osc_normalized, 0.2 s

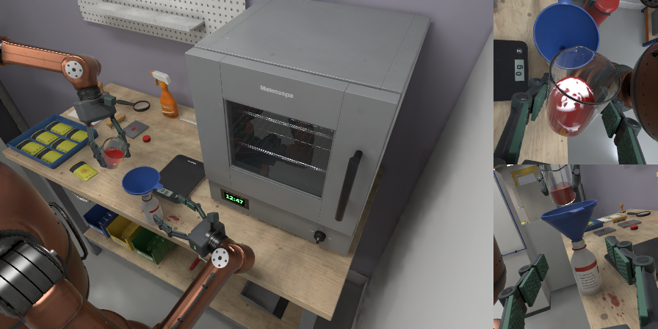R 408 -240 148, 18 98 0, 98 -18 0, 86. L 434 -25 259, -25 -36 -90, -95 27 15, 66. Camera -12 -759 933, 62 36 -70, 48 -88 -3

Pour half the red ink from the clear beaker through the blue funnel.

[0.000, 0.000, 0.000, 0.000, 0.000, 0.000, -0.24, -0.003, -0.011, 0.015, 0.036, -0.009, -0.003, 0.18]
